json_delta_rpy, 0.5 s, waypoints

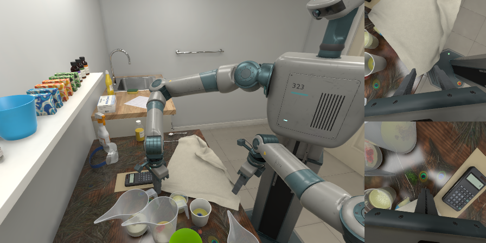R 407 -484 817, -1 -2 -100, -29 -96 2, 2. L 225 -167 873, -4 -24 -97, -98 19 -1, 62. Camera 862 -37 1508, -73 -50 -46, -56 83 0

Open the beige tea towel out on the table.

{"right": {"position": {"x": 15.6, "y": -32.3, "z": 2.0}, "grip": 0.04}, "left": {"position": {"x": 26.1, "y": -13.4, "z": 28.4}, "rotation": {"roll": 6.1, "pitch": -0.6, "yaw": -9.2}, "grip": 0.48}}
